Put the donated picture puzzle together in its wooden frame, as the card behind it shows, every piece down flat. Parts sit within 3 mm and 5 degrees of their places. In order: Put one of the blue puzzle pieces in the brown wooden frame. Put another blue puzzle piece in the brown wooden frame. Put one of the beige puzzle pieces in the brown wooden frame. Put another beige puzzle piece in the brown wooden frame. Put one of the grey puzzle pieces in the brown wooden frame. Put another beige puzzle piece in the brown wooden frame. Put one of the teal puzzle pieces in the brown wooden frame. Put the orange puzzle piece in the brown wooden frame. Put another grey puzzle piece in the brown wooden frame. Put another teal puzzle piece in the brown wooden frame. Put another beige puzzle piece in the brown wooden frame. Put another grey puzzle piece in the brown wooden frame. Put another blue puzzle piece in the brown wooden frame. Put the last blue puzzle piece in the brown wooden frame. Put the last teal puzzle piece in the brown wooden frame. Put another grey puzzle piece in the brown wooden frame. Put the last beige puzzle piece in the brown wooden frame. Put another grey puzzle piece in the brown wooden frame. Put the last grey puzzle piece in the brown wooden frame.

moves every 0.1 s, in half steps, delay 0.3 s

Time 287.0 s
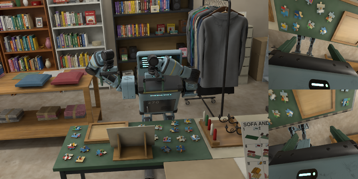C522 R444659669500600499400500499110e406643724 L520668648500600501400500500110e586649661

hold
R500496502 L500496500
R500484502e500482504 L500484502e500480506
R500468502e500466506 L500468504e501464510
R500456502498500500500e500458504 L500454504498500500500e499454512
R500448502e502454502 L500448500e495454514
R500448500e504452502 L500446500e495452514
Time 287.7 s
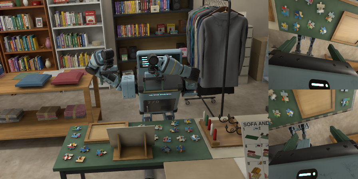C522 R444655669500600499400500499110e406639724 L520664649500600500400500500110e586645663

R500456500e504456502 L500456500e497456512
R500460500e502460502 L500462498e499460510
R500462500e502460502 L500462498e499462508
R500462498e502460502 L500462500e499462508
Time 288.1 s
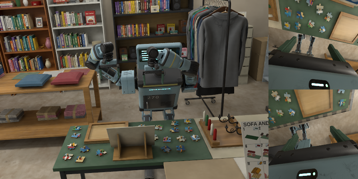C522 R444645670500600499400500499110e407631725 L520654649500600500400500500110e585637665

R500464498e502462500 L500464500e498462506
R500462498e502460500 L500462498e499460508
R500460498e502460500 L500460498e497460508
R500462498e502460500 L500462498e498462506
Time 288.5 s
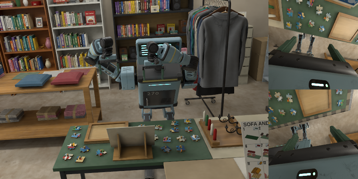C522 R444636669500600499400500499110e408620725 L520644649500600500400500500110e585626667

R500472498e498464500 L500474498e502466502
R500488498502500500500e498480498 L500488498502500500500e504480500
L500498498
hold
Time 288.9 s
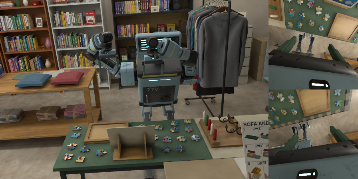C522 R444628669500600498400500499110e408612725 L520637649500600500400500500110e585618669

hold
hold
hold
B500499500
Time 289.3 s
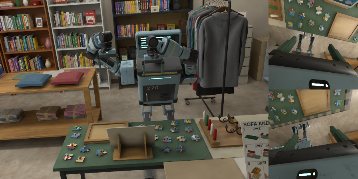C522 R444628669500600499400500499110e407611725 L520637648500600501400500500110e585617668

B501496500
B501492500
B502489500
L498500500 B502486499
B503482499
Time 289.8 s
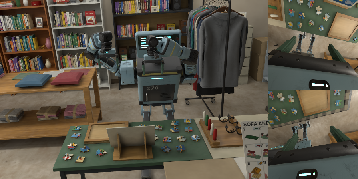C522 R444628669500600499400500499110e406611725 L519636648500600501400500500110e583617668

B503479499
B504476500
B504473500
B505471499
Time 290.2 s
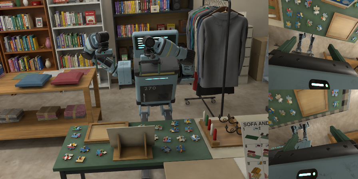C522 R437628668500600499400500499110e398611724 L512636647500600501400500500110e576617667

B505469499
B506467499
B506465499
B506463499
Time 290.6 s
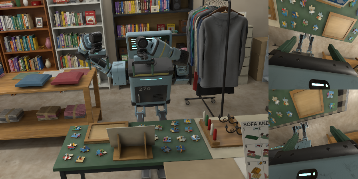C522 R426628666500600499400500499110e389611722 L502636645500600501400500500110e566617665

B506462499
B506462499
B506461499
B506461499
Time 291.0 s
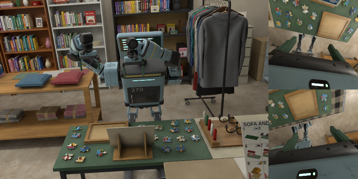C522 R411628664500600499400500499110e374611720 L486636643500600501400500500110e551617662

B506462499
B506462499
B506463499
B506464499
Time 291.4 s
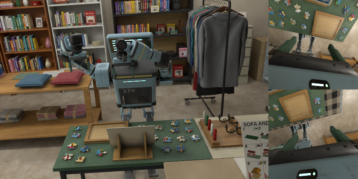C522 R391628661500600499400500500110e353611717 L466636640500600501400500501110e530617659

B506465499
B505467499
B505469499
B504472499
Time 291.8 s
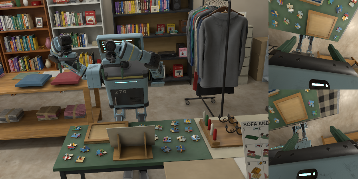C522 R375628659500600499400500500110e337611715 L450636637500600501400500501110e513617656

B504475499
B504478499
B503480499
B502483500
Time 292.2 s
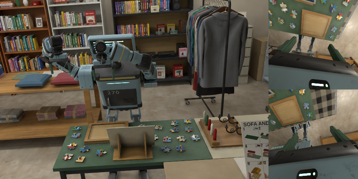C522 R363628657500600499400500500110e327611714 L438636635500600501400500501110e503617655

B502487500
B502491500
B501494500
hold
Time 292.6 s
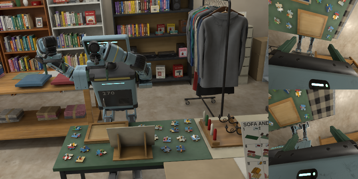C522 R353628656500600499400500500110e317611713 L428636634500600501400500501110e493617653

hold
hold
hold
hold
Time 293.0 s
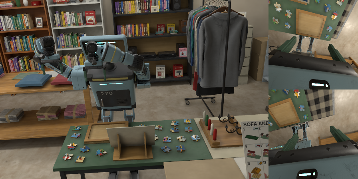C522 R351628656500600499400500500110e315611712 L426637634500600501400500501110e491617653

hold
R500500500
hold
hold
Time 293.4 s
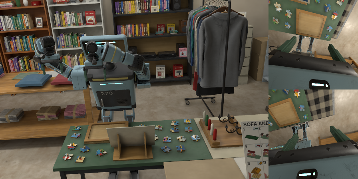C522 R351628656500600499400500501110e315611712 L426636634500600501400500501110e492617653

L514506501
L534514501
L560524501e574500492
L582534501e598502494
L602540502e614520491
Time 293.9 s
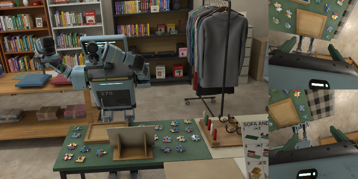C522 R351628656500600499400500501110e315611712 L430638634500600501400500501110e496618651

L613546503e618534493
L619548503e621538502
L619548505e617542513
L619548505e617538527
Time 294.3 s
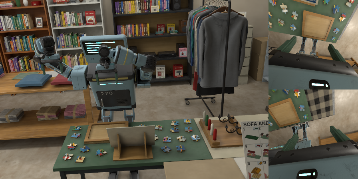C522 R351628656500600499400500500110e315611712 L447645634500600500400500501110e513620650

L619548503e614530543
L619548503e608532552
L619548503e598544552
L619548503e593552557
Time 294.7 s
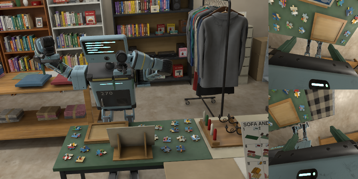C522 R351628656500600499400500501110e315611712 L476657635500600500400500501110e545630656

L619550503e587556563
L619548503e578552570
L619548503e572550578
L619548503
